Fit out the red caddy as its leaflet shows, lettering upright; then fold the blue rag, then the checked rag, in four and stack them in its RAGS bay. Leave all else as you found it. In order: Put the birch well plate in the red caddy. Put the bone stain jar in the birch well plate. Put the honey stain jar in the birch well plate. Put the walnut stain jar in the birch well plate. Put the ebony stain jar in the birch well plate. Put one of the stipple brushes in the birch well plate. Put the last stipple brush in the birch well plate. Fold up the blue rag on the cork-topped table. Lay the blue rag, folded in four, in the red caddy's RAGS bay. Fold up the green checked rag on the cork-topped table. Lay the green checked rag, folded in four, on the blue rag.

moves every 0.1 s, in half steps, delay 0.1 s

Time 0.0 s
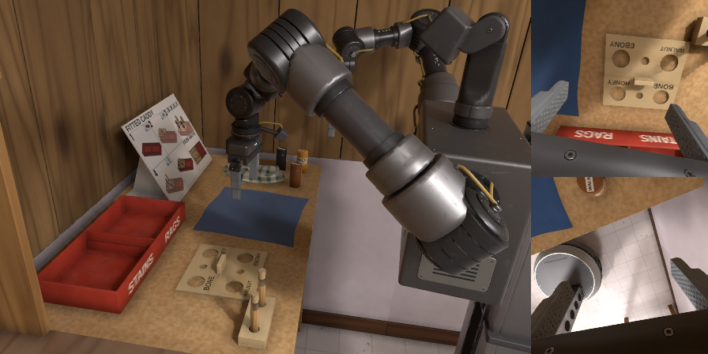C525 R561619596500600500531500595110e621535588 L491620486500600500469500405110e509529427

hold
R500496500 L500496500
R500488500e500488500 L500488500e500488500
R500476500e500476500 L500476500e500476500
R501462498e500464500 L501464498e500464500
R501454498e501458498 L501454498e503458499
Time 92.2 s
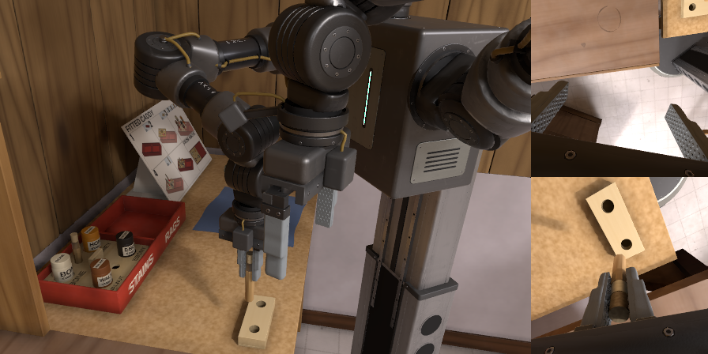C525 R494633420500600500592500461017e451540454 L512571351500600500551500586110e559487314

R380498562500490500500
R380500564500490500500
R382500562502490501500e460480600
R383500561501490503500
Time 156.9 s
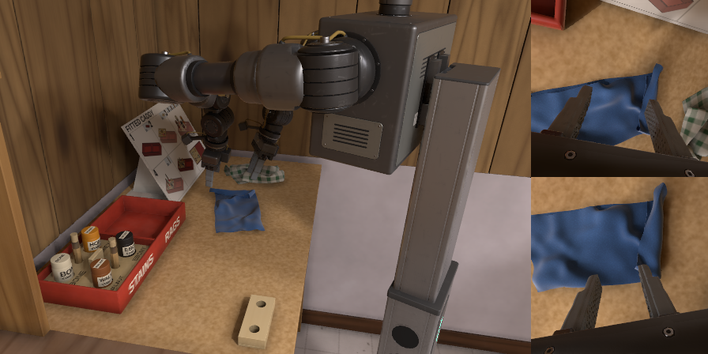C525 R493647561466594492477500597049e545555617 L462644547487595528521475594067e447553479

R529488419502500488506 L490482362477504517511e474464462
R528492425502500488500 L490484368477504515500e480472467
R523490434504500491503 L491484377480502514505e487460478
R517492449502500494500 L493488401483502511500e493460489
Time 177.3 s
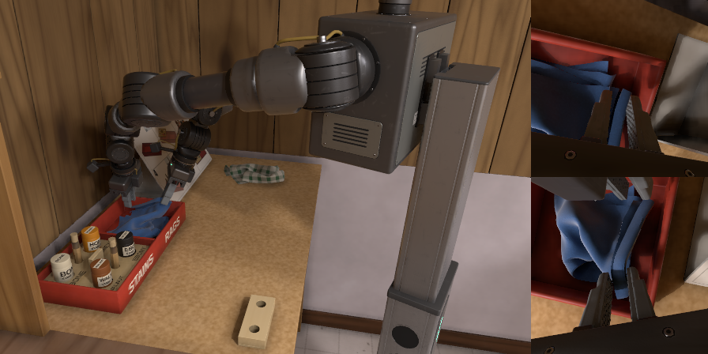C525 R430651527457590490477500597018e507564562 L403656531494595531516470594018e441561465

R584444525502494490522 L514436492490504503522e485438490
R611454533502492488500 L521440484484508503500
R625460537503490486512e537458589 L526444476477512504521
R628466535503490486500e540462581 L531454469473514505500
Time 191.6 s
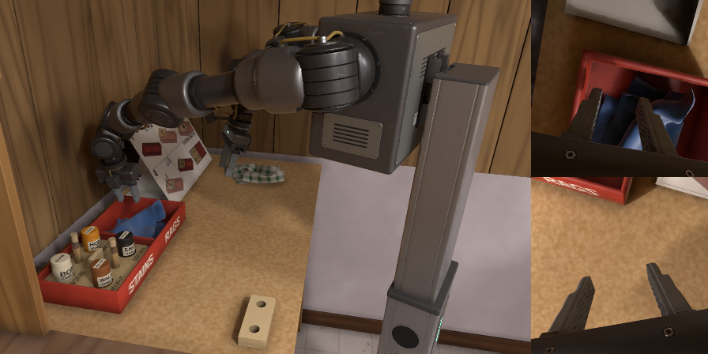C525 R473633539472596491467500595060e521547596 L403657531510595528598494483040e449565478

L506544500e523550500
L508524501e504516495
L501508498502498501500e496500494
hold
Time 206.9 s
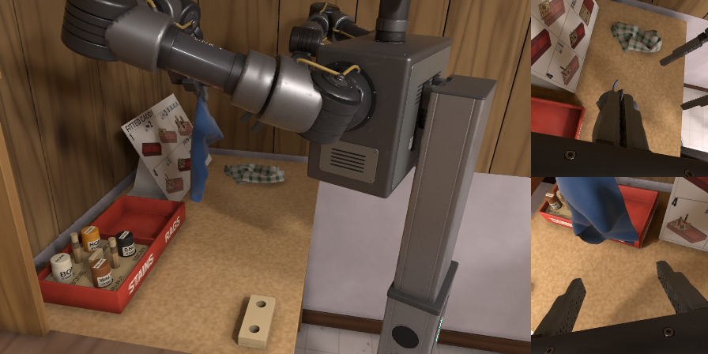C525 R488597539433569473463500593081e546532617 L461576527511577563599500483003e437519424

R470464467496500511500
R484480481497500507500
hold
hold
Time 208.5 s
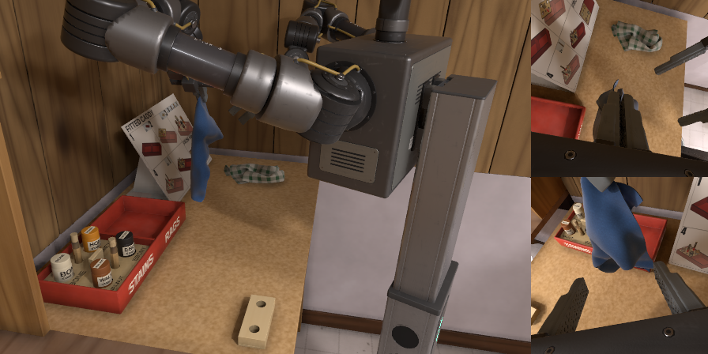C525 R481590532427562471463500593075e541530612 L460576527511577563599500483003e437519423

hold
hold
hold
hold
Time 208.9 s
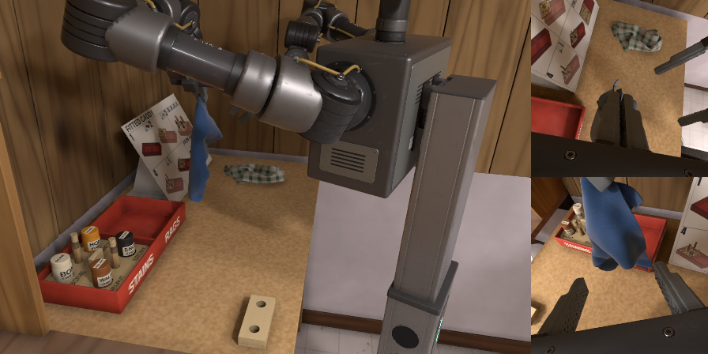C525 R481590532427562471463500593075e541530612 L460576527511577563599500483003e437519423

hold
hold
hold
hold
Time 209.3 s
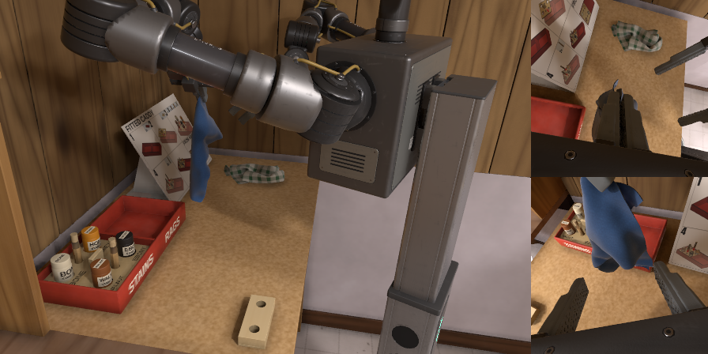C525 R481590532427562471463500593075e541530612 L460576527511577563599500483003e437519423

hold
hold
hold
hold
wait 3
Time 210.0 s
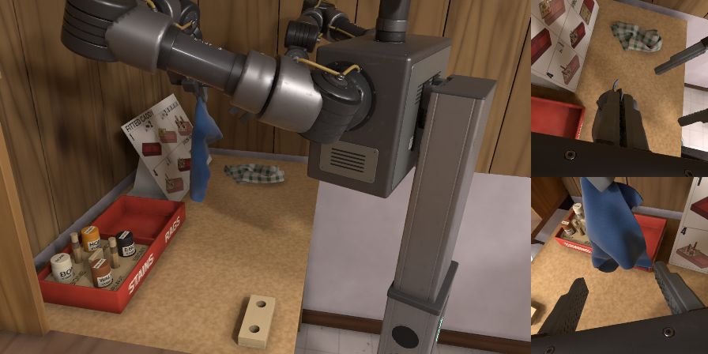C525 R481590532427562471463500593075e541530612 L460576527511577563599500483003e437519423

hold
R495500502500490500503
R492502505500480500496
R488504508500470500500
R487504512500466500494
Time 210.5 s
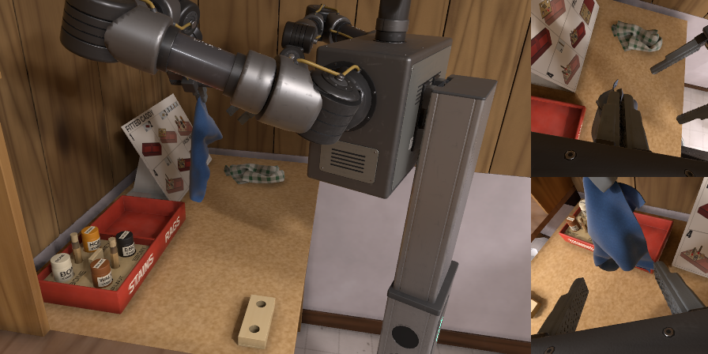C525 R480590532430562464454500589075e544534616 L460576527511577563599500483003e437519423

R485502511500462500504
R486502510500462500490
R487502506499464502500
R489504502499468502500e509514505
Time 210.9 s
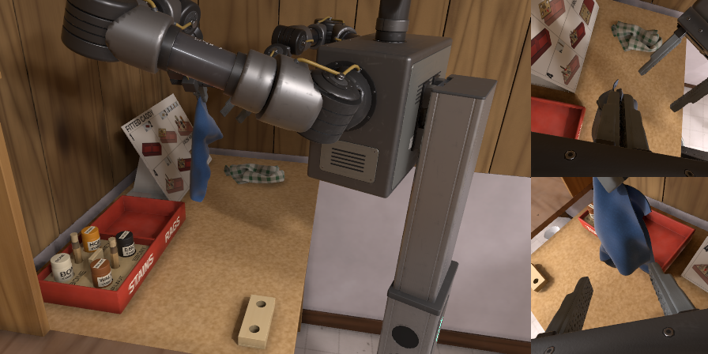C525 R477591535443563447432500574064e552544622 L460576527511577563599500483003e437519423

R486510497500478500500
R484516492500490500500
R482520485
R480520480500500500503
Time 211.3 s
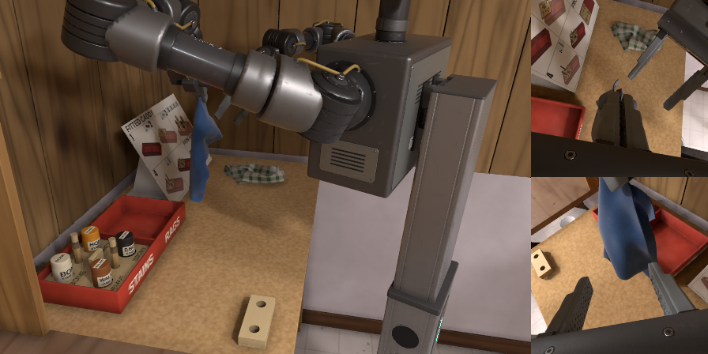C525 R474593534450562440423500564064e551547622 L460576527511577563599500483003e437519423

R481522476
R482524478500500500496
R482524478
R484520479
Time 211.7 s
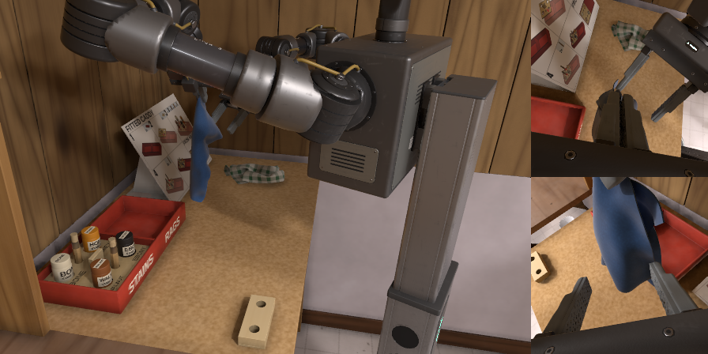C525 R470598529450562440423500564067e546551619 L460576527511577563599500483003e437519423

R490512488
hold
hold
R503498499500500500470
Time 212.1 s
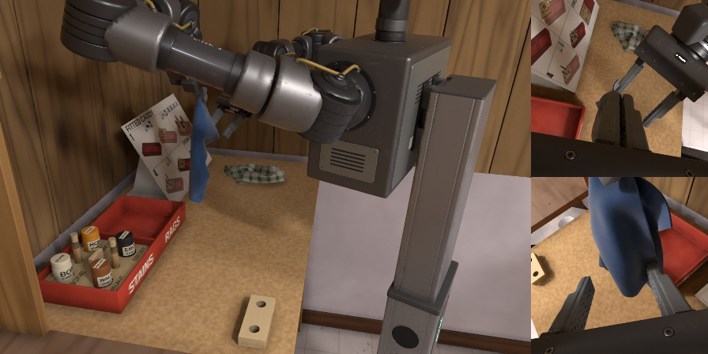C525 R468600527450562440423500564060e543553617 L460576527511577563599500483003e437519423

hold
R500500500
hold
R500500500500500500490
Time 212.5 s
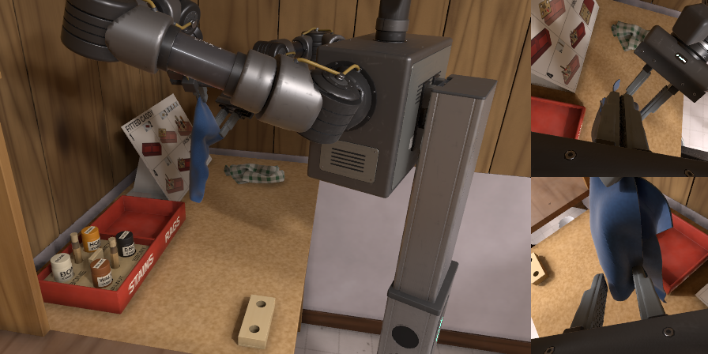C525 R468600527450562440423500564030e543553617 L460576527511577563599500483003e437519423

R500500500500500500490
R500500500500500500490
R500500500500500500490
R501500498500500500491
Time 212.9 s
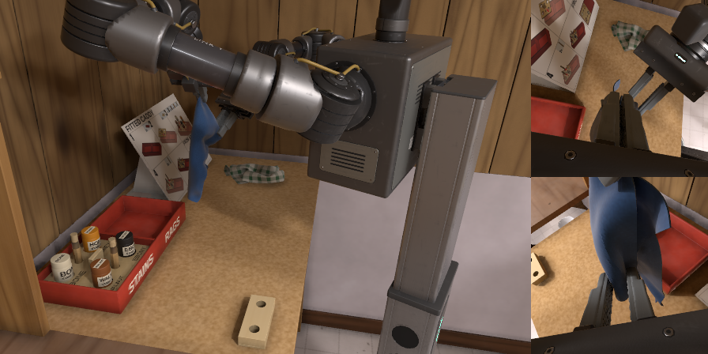C525 R468600527450562440423500564011e543553617 L460576527511577563599500483003e437519423

R501500498500500500495
R502500501500500500495
R502500501500500500495
hold
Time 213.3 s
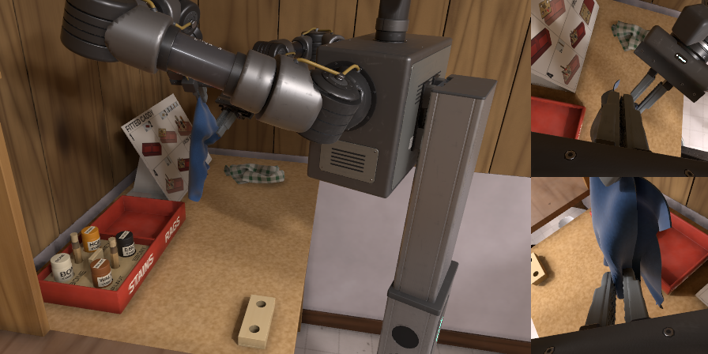C525 R468600527450562440423500564010e543553617 L460576527511577563599500483003e437519423

hold
hold
R500500500
hold
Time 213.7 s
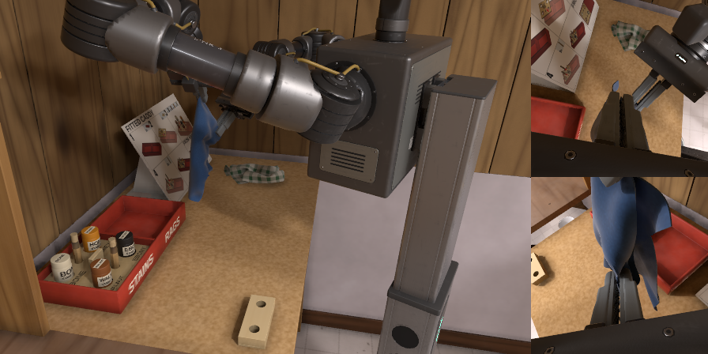C525 R468600527450562440423500564004e543553617 L460576527511577563599500483003e437519423

hold
hold
hold
hold
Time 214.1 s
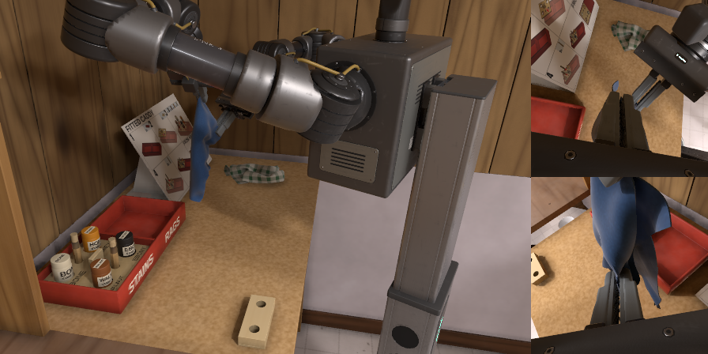C525 R468600527450562440423500564004e543553617 L460576527511577563599500483003e437519423

hold
hold
hold
hold
hold
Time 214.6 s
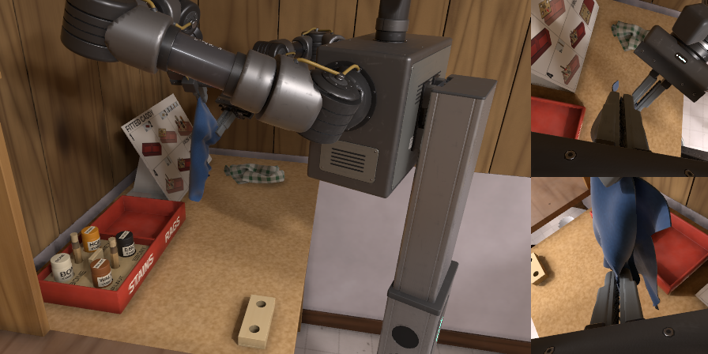C525 R468600527450562440423500564004e543553617 L460576527511577563599500483003e437519423

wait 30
R510494478503508497500 L492506482
R518490458507518494500 L484514462
R523486440509524493500e446446456 L478520445e500518442
R523484434510524491500 L477522438e502520439
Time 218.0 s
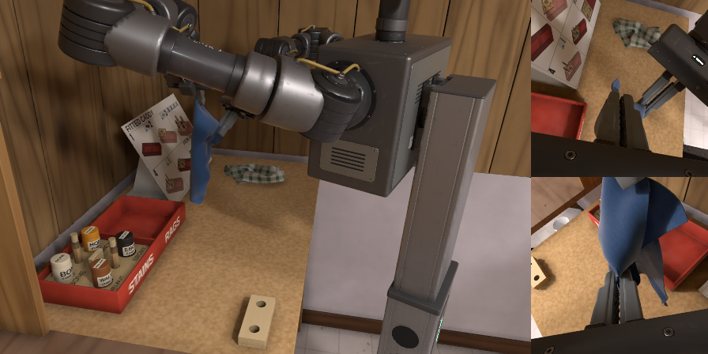C525 R471599522447565446429500570004e539550615 L459578523511577563599500483003e436521420

R522480436511524489500 L478526440e503524441
R519478439509526486500 L482530446e504526444
R514478441509528486500 L482532451
R511474442509528486500 L484532451
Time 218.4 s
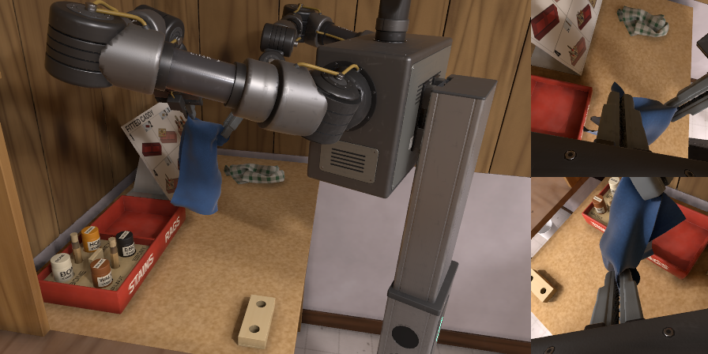C525 R475595509444573460442501582004e525534599 L454584511511576563599500483003e437526407

R510476444509524486500 L485530454
R509480452507518488490 L487524461
R508486473503512493500 L491514479
hold
